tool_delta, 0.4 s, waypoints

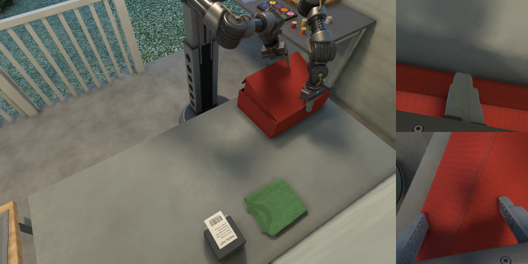R 374 793 973, 41 91 2, 86 -38 -33, 91. L 500 883 742, 9 97 -23, -85 -5 -53, 0. Base. Camera 1777, -4 82 58, 100 5 0

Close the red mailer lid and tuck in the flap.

R493507506500499501499 L500500500 B500500500
